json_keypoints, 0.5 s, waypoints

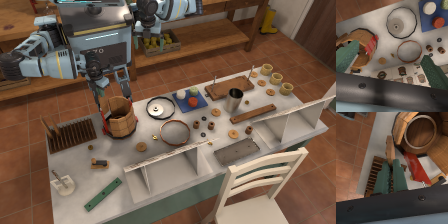R 376 -89 221, 0 -1 -100, 82 57 -1, 6. L 361 187 429, 0 0 -100, 49 87 0, 110. Base. Camera 1258 -109 1094, -57 26 -78, 39 92 3
{"right": {"points": [375.8, -88.4, 340.8, 364.9, -96.7, 220.9, 386.2, -81.8, 220.8]}, "left": {"points": [360.8, 187.4, 549.3, 393.4, 243.6, 429.3, 329.1, 130.6, 429.3]}, "base": [0.0, 0.0, 0.000]}

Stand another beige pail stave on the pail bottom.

{"right": {"points": [382.7, -88.0, 317.6, 374.6, -94.0, 197.6, 391.0, -82.5, 197.6]}, "left": {"points": [361.3, 186.5, 549.6, 393.9, 242.8, 429.6, 329.6, 129.8, 429.6]}, "base": [0.0, -0.1, 0.000]}
